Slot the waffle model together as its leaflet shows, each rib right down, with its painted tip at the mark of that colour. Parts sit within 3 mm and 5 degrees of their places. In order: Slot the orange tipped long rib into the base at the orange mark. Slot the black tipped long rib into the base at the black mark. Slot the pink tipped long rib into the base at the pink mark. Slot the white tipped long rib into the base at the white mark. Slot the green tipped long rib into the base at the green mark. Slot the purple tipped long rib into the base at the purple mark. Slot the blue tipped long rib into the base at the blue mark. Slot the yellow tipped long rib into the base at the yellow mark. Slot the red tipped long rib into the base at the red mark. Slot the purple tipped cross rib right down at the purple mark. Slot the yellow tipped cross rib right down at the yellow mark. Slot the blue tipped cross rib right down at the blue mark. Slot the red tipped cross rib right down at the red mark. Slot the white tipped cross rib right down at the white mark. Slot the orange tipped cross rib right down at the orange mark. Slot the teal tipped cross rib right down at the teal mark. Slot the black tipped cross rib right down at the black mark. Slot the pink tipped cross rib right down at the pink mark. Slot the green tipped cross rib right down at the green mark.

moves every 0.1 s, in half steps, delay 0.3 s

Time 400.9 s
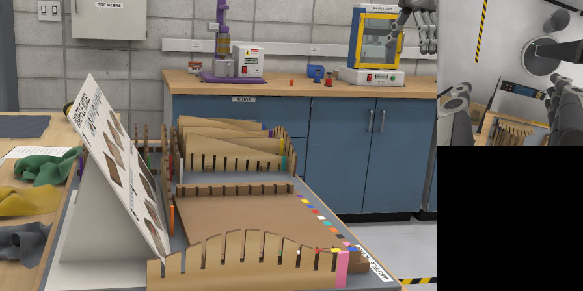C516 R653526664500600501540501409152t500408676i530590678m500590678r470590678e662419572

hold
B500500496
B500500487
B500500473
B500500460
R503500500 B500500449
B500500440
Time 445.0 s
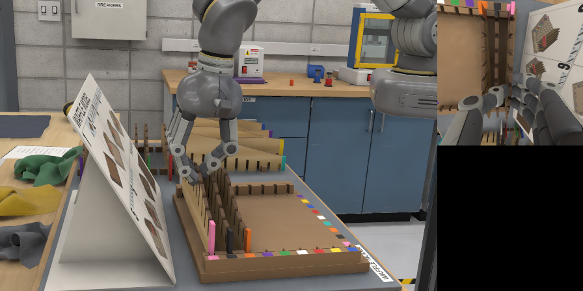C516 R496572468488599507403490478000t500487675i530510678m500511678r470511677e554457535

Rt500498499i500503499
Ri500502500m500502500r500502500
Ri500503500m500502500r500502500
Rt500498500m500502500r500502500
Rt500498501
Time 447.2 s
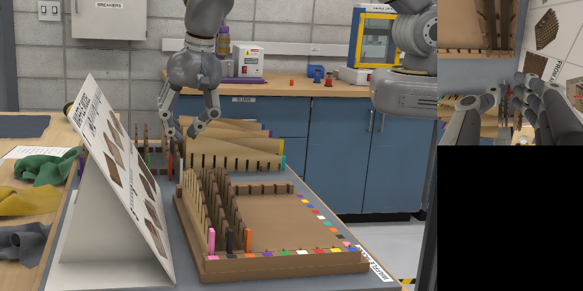C516 R486567519487597520403491479011t500482676i530516678m500516678r470516678e558443558

R481508607508502500500e497500535
R481508607508502500500e497502532
R480508605510502502500e497502530
R481508601510502502500e496504528
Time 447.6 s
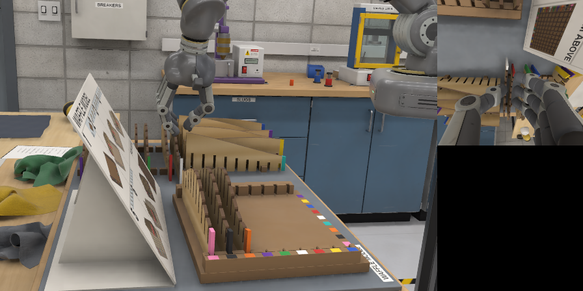C516 R482569546487596527402492480011t500482676i530516678m500516678r470516678e558442568

R484512596508502500500
R490526569506500500500
R497538541
R501534518503500500500
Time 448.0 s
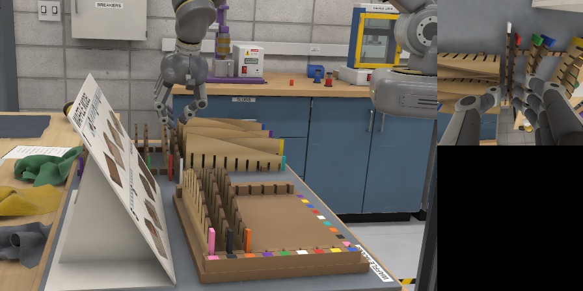C516 R477571569487593533402493480011t500482676i530516678m500516678r470516678e557443574

R500520506
R500508500
hold
hold
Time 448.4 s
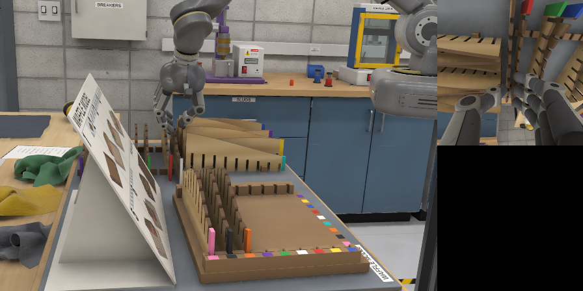C516 R476578578487593535402494480011t500482676i530516678m500516678r470516678e554446575

hold
hold
R503504500498500504500
R504508502498498507500
R504514502
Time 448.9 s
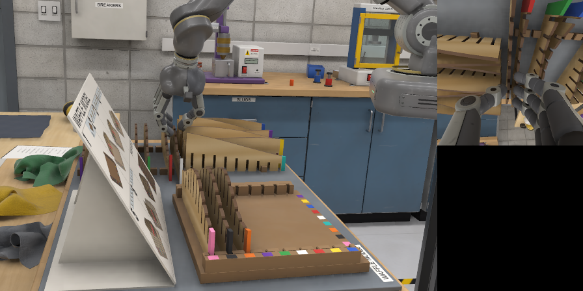C516 R477578578487593535402494480011t500482676i530516678m500516678r470516678e554446575

R503522500
R500524500
R500522500
R501518501
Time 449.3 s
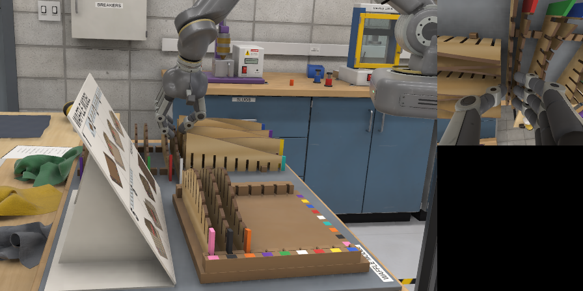C516 R477582578484592534403490480011t500482676i530516678m500516678r470516678e554446575

R501514501
R500512500
R500510500
hold
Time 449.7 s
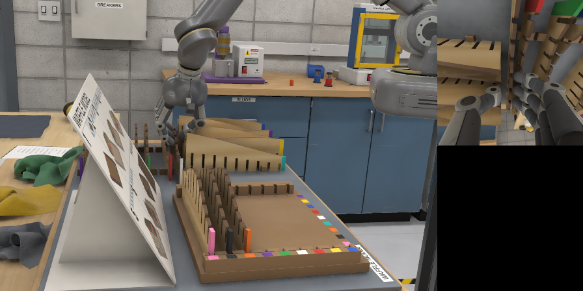C516 R477585578484592535403491480011t500482676i530516678m500516678r470516678e552448574

hold
R501500499
hold
R500500500
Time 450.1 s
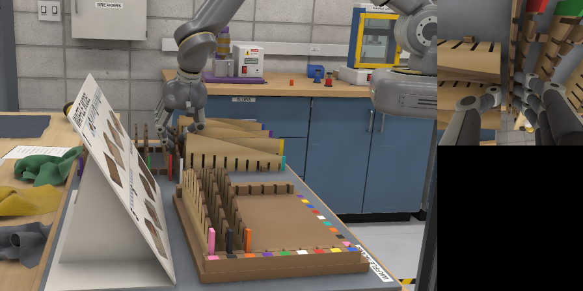C516 R477587578484592535403491480011t500482676i530516678m500516678r470516678e551449574

hold
Rt500504500i500496500m500497500r500497500
Rt500505500i500495500m500496500r500496500
Rt500505500m500496500
Rt500505500i500495500m500496500r500496500
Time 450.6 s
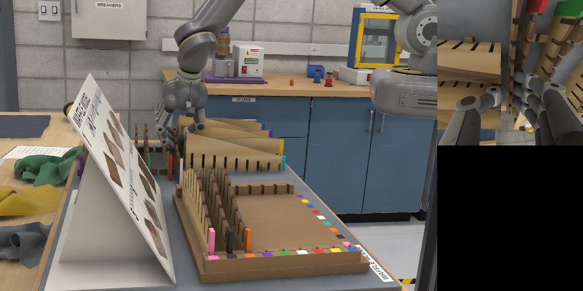C516 R477587578484592535403491480010t500482676i530516678m500516678r470515678e551449574

Rt500500499i500499500m500496500r500496500
Rt500499500m500495500r500501500
Rt500507497i500497498m500498499r500498499
Rt500519492i500491496m500494497r500493497
